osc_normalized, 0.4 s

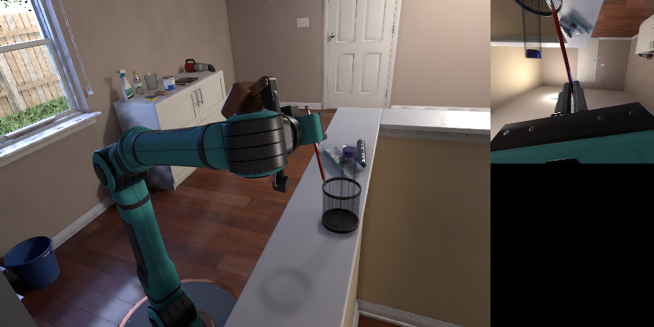R 369 381 1362, -61 75 -26, -71 -66 -26, 6. Camera 881 75 1605, -84 27 -47, 36 93 -11

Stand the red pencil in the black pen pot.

[0.043, 0.073, 0.000, 0.052, 0.122, -0.014, 1.00]
